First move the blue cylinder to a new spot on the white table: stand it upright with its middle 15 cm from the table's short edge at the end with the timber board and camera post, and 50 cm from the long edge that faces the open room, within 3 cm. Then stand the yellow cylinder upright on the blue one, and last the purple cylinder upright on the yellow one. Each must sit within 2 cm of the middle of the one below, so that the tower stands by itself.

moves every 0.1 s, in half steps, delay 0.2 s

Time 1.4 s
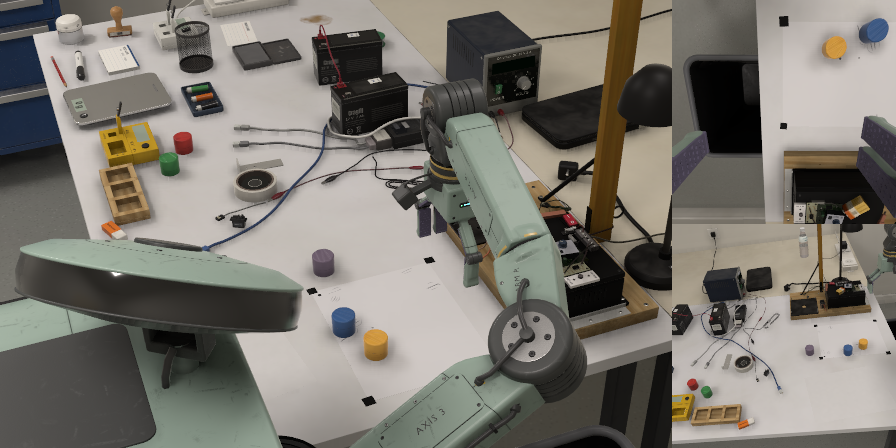C536 R532739552500600500466500594120e549708469

hold
R499502502500502500500
R495504503500504500497
R488508508500510500500
R481512513500516500496
R475520518500522500500
R468526523500528500494
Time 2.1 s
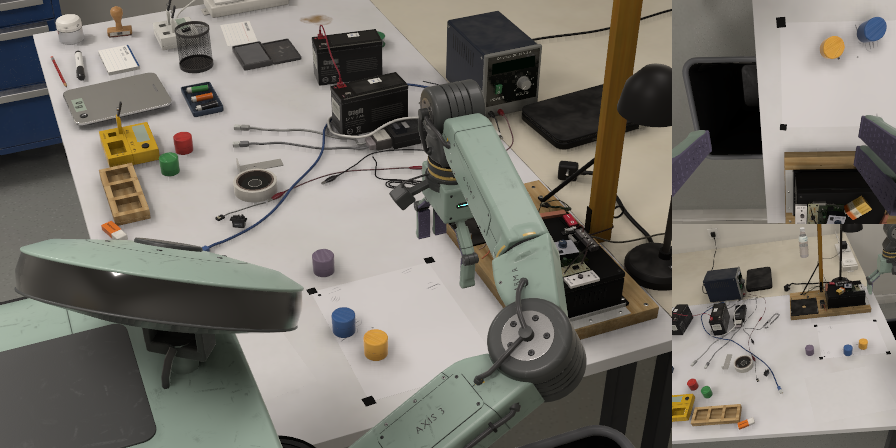C536 R531740554500600500471500596116e548708470

R464530527500532500500
R459534531500536500494
R457538532500538500500e490514534
R457538532502540501494e495526537
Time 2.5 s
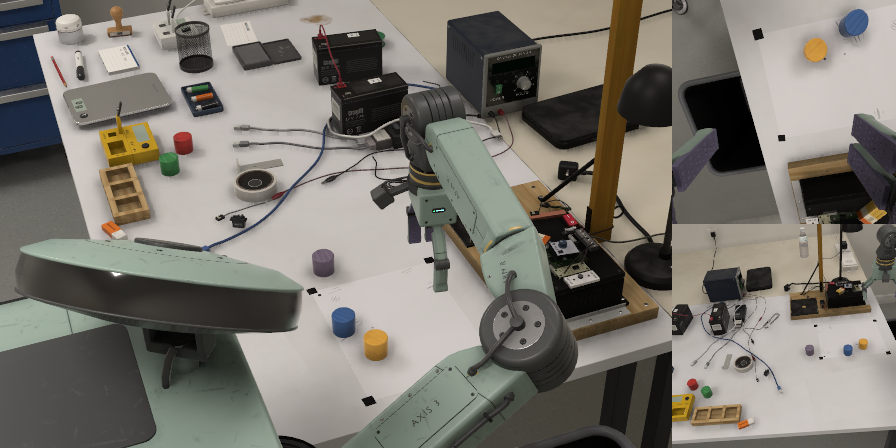C536 R524745559500600500492500600107e546708475

R459538533502540501500e492524538
R456536534500540500494e486516535
R455536532500540500500e482508534
R459536531501538498494
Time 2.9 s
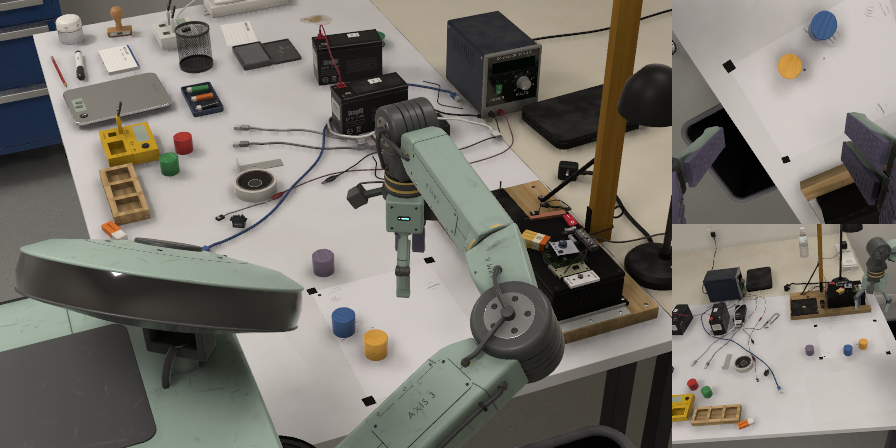C536 R515754566500600500521500598099e544712484

R459536531503538500500
R457534532502538501494
R457534532500540500500e478520539
R456536534500540500495
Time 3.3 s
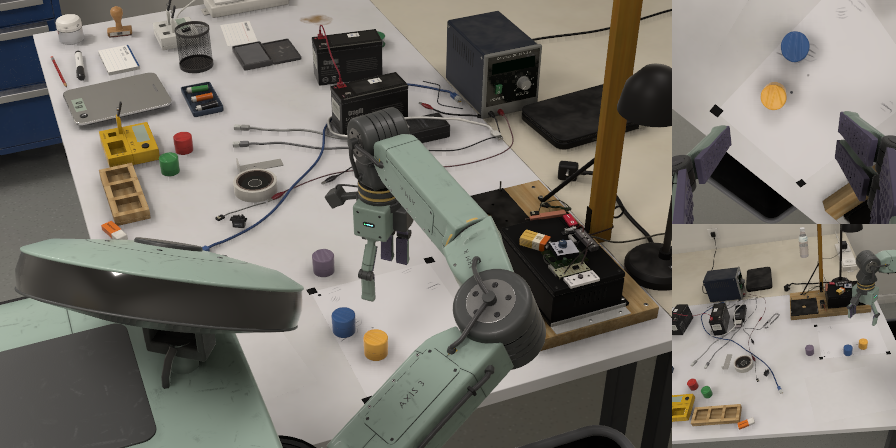C536 R506761572500600500548500588090e539713491

R457534532502538501500
R462530530502534501497
R467526524501528498500
R473520519501524498500
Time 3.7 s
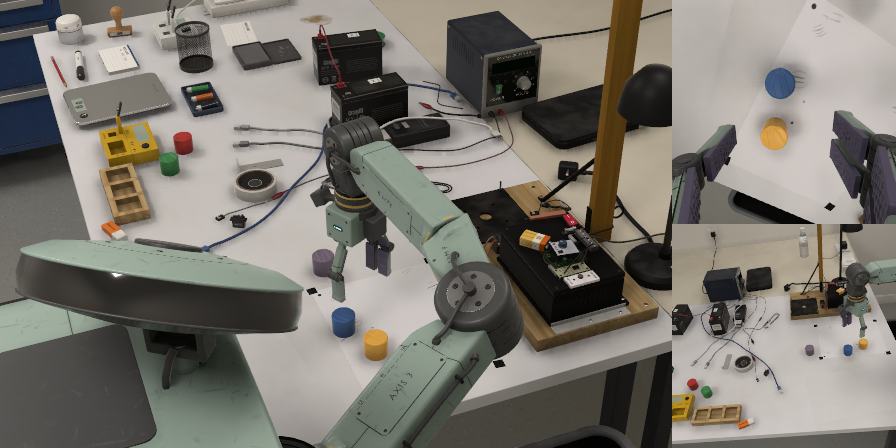C536 R497769579500600500571500571082e534717499

R480514515502518501500
R488508511502510501500
R495506506500506500500
R499502502500502500500
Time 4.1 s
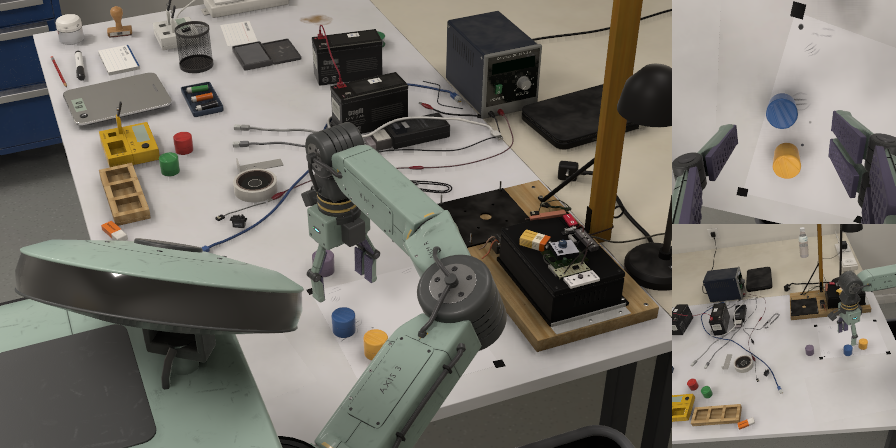C536 R492772583500600500581500558081e531718502

hold
hold
R498500499500500500497
R498508499
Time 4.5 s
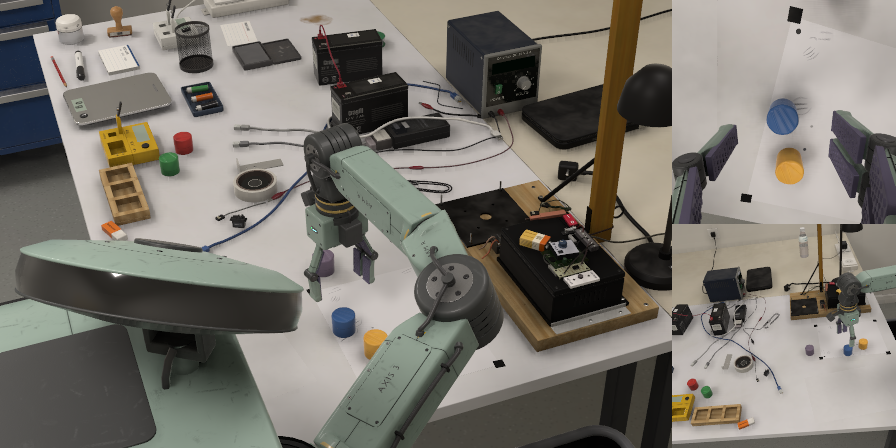C536 R491773584500600500582500557081e531718503

R501516498500500500496
R503530497
R502540494500500500497
R502546494
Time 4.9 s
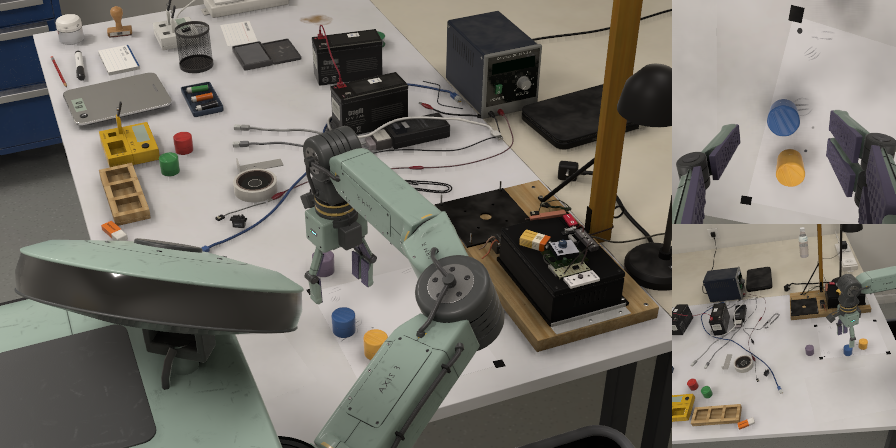C536 R491775584500600500582500557076e532719502

R504546495500500500497
R504546495
R503544497
R501536496
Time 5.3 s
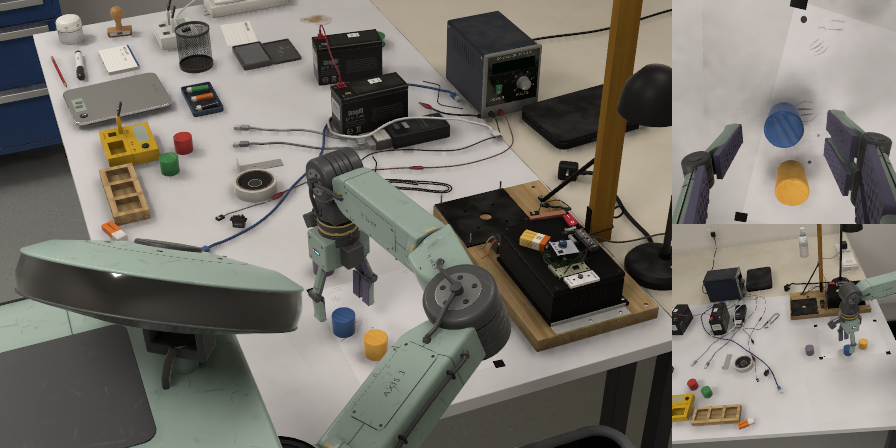C536 R492785582500600500582500557071e534723502

R501524496
R501510498
hold
hold
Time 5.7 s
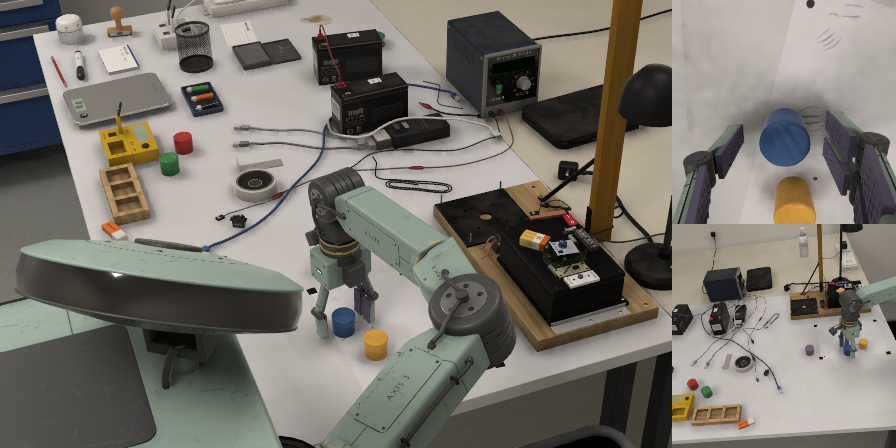C536 R492792582500600500582500557071e535726502

hold
R500500500500500500460
R500500500500500500460
R500500500500500500460
R500500500500500500460
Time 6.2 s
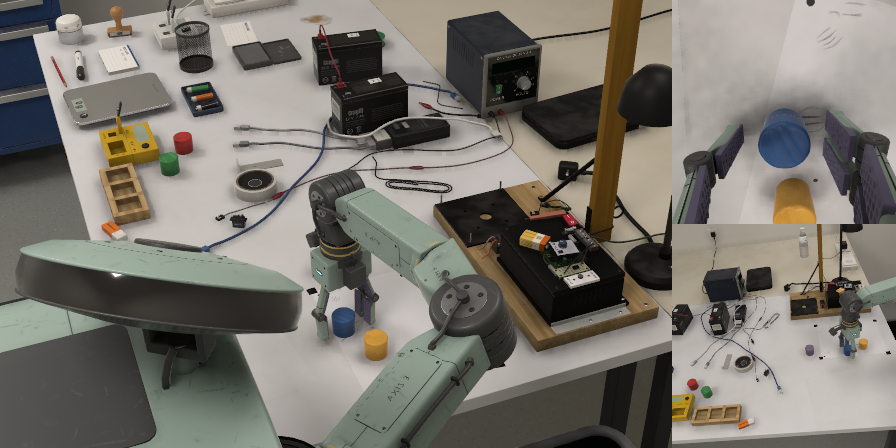C536 R492792582500600500582500557068e535726502

R500500500500500500460
R500500500500500500460
R500500500500500500460
hold
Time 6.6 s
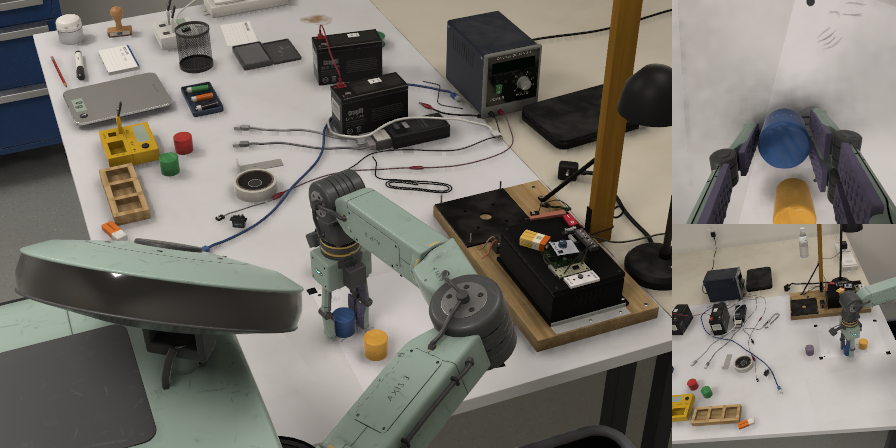C536 R492792582500600500582500557038e535726502

hold
hold
hold
hold
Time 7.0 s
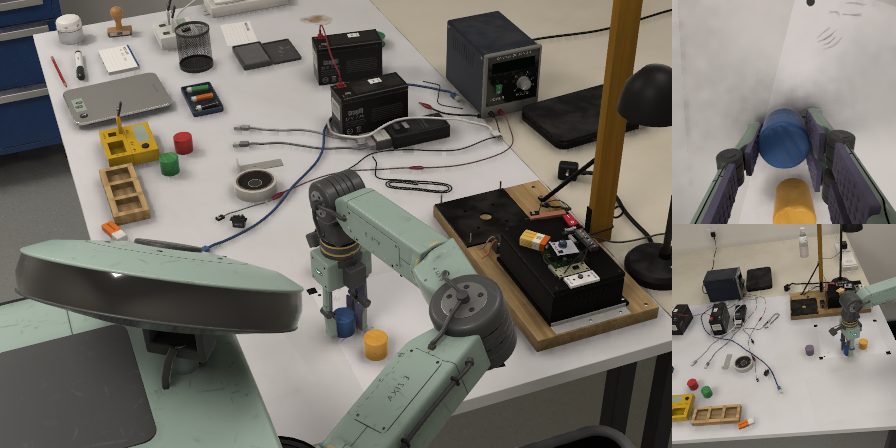C536 R492792582500600500582500557037e535726502

R500496500
R500492500
R500486500
R500480500
R500472500
R501466498
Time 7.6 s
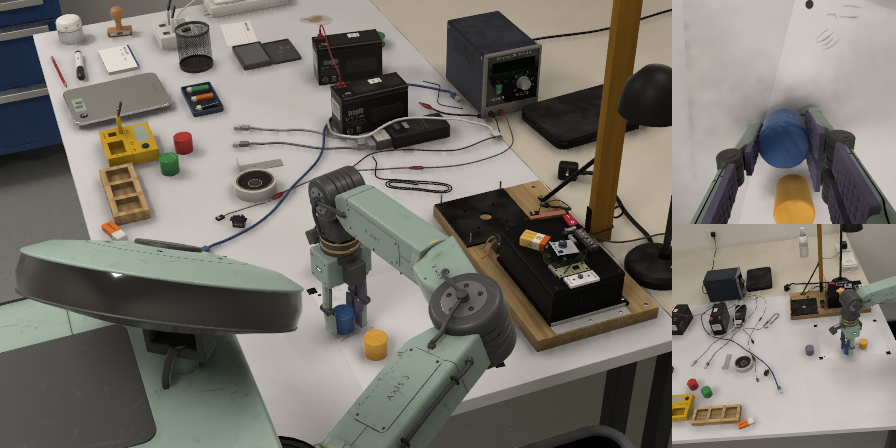C536 R492789582500600500582500557037e535725502

R506460499
R510454501
R523460498
R537470497
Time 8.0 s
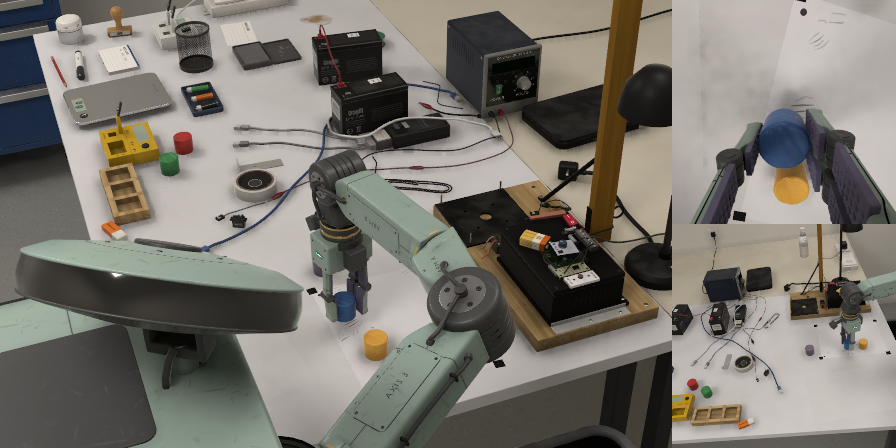C536 R493781582500600500582500557037e534721501

R548484496
R549492497
R554498498
R554500498
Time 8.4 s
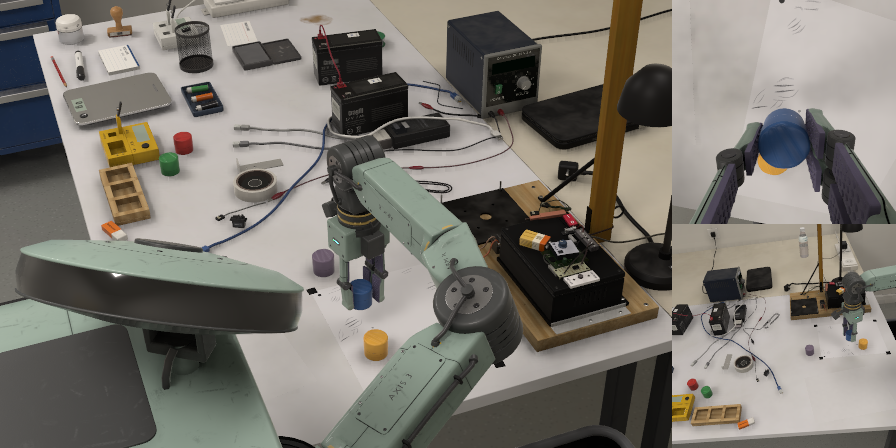C536 R502776581500600500582500557037e537720497

R552500497
R554500495
R554500495
R555500496
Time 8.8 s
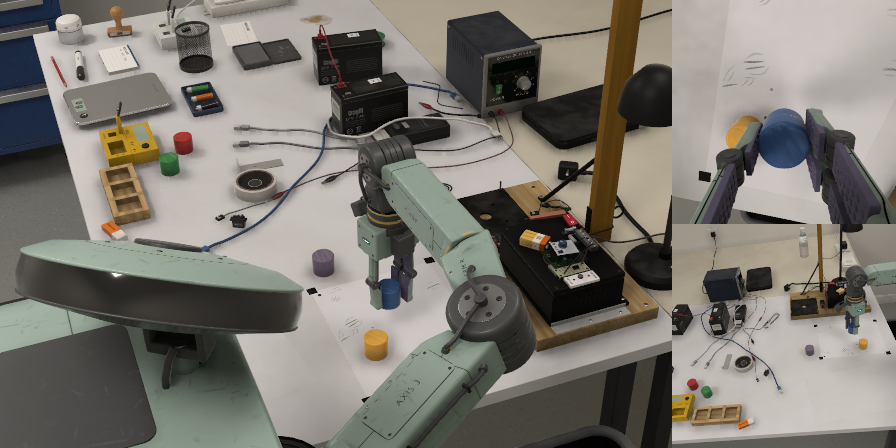C536 R514776580500600500582500557037e541721494

R555502496
R552504497
R549512497
R541524498
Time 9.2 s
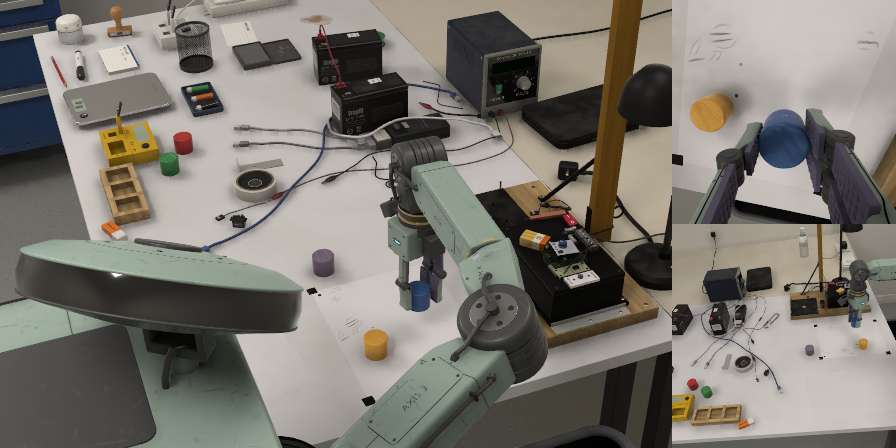C536 R525777579500600500582500557037e543722491

R530536499
R516542500
R506542499
R501538498
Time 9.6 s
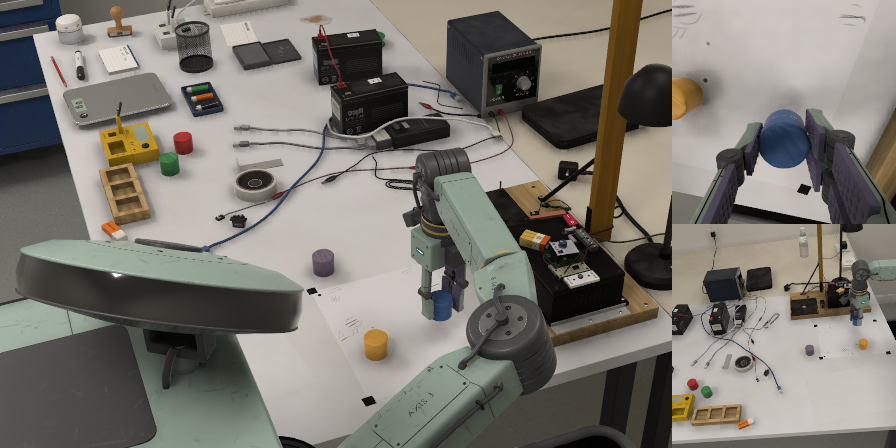C536 R532783579500600500582500557037e546725490

R500530500
R500524500
R500516500
R500510500
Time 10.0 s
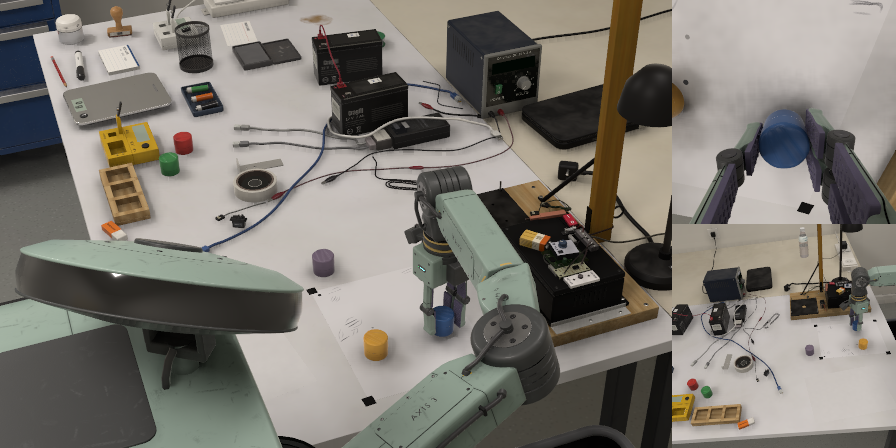C536 R532790579500600500582500557037e547729490

hold
hold
R500502500500500500533
hold
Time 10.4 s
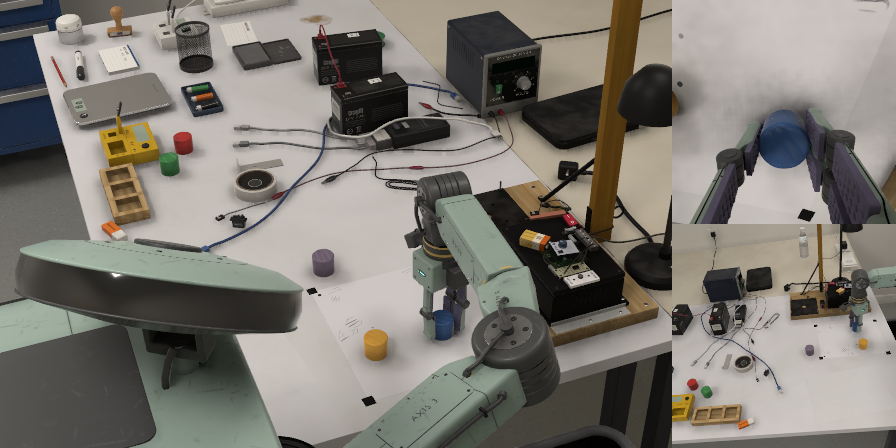C536 R532791579500600500582500557037e547729490

hold
hold
hold
hold
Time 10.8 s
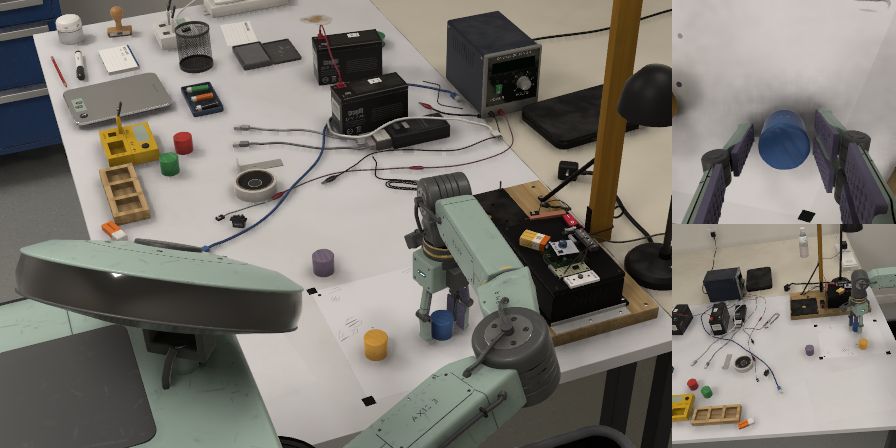C536 R532792579500600500582500557066e547729490

hold
hold
R500496500
R500490500
R500478500
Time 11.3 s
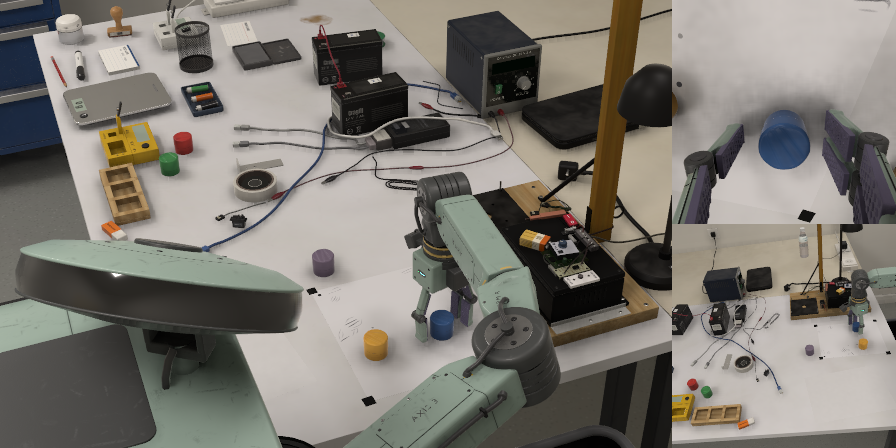C536 R532791579500600500582500557070e547729490

R500468500
R499456502
R494450501
R482452493
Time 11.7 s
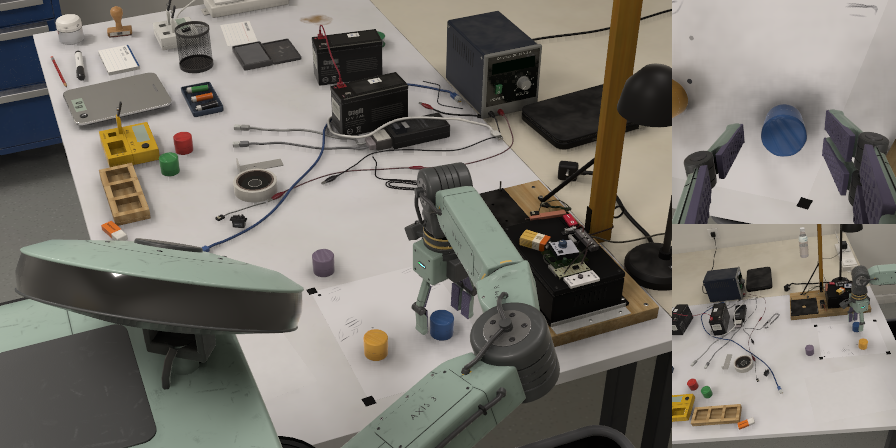C536 R532785579500600500582500557070e546726490

R467460486
R454478480
R448490478
R444498477
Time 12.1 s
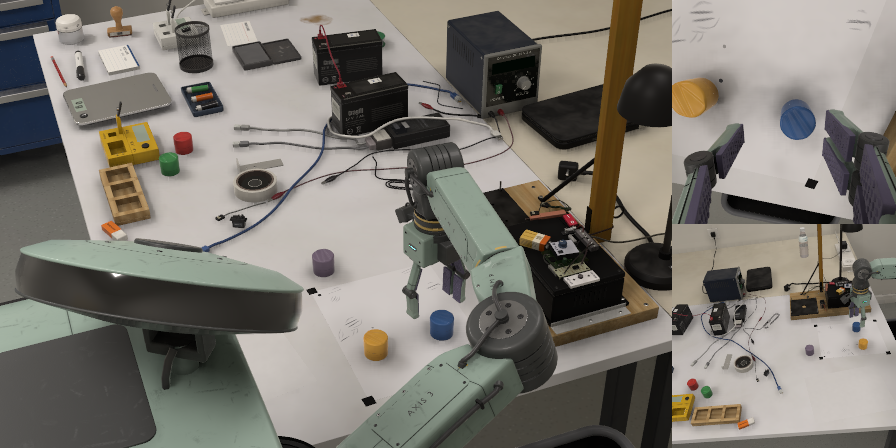C536 R526777576500600500582500557070e545721488

R442498475
R442498475
R442500475e504510501
R449516480e508526506
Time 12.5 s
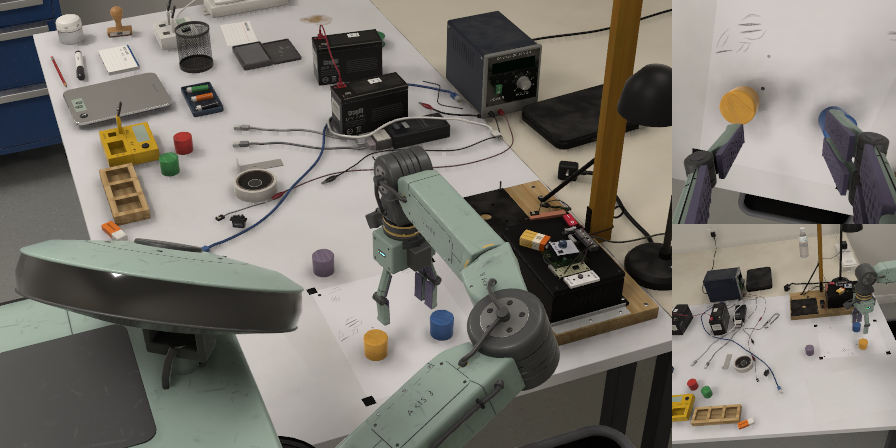C536 R514776571500600500582500557070e545719487

R457536483e506522505
R476548491e506520502
R490552497
R498550499
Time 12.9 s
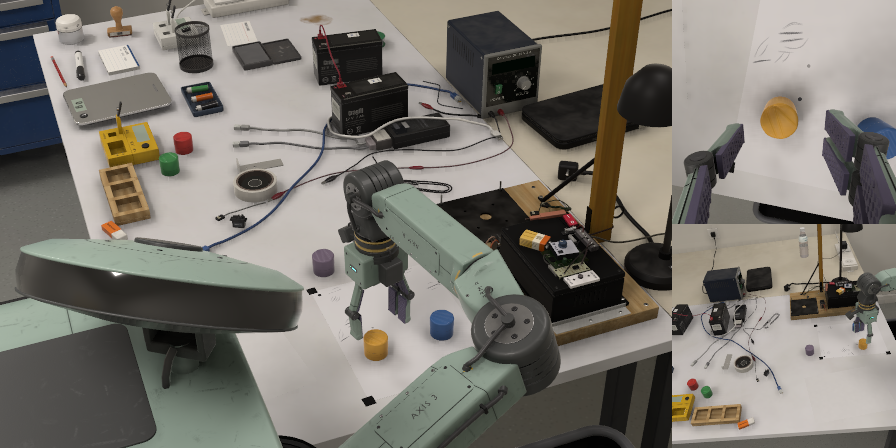C536 R505782568500600500582499557070e547723487

R500536500
R500524500
R500514500
R500506500
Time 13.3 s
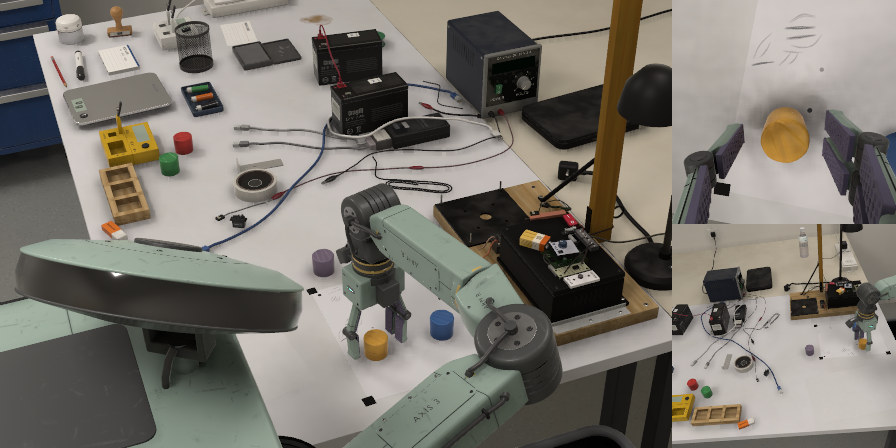C536 R505791568500600500582500557070e548727488

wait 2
R500500500500500500460
R500500500500500500460
R500500500500500500460
R500500500500500500460
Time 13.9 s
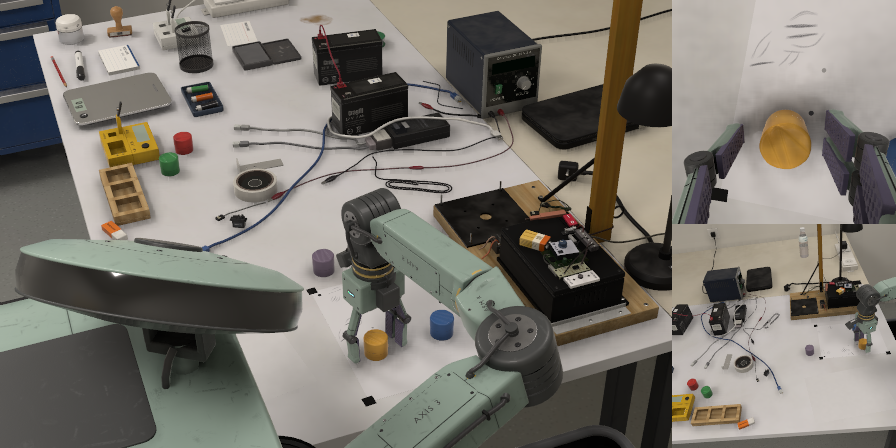C536 R505791568500600500582500557069e548727488

R500500500500500500460
R500500500500500500460
R500500500500500500460
R500500500500500500490
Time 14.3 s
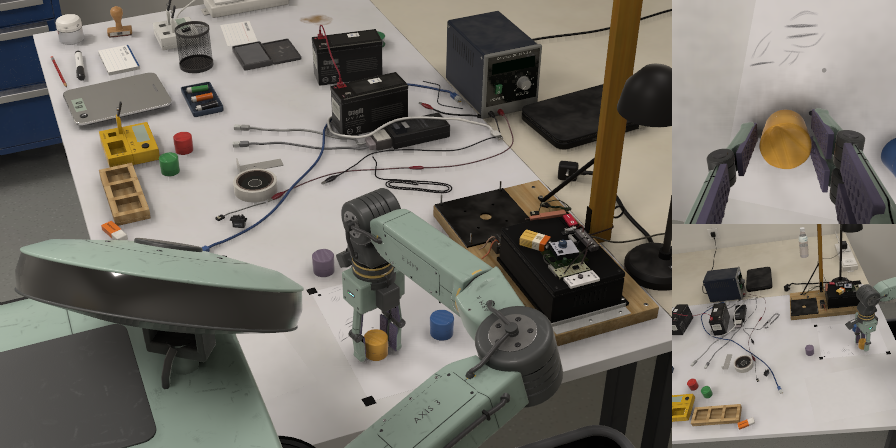C536 R505792568500600500582500557038e548727488

R500500500500500500490
R500500500500500500490
hold
hold
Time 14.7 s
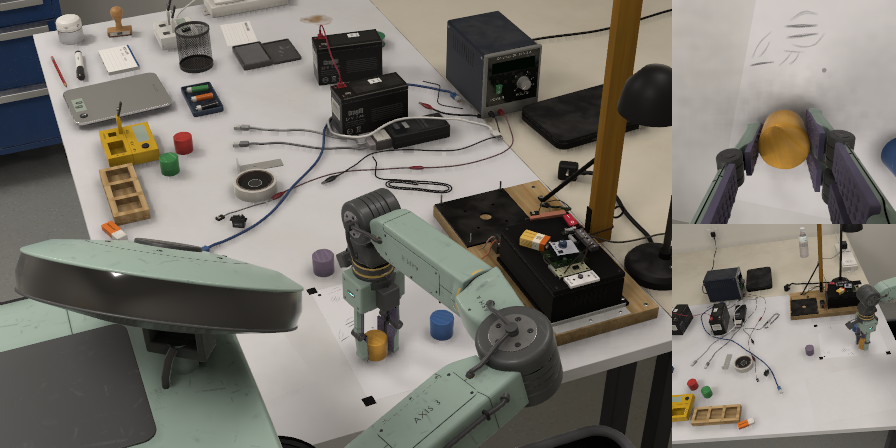C536 R505792568500600500582500557037e548727488

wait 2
R500496500
R500494500
R502488501
R500482500
R501476498
R501470498
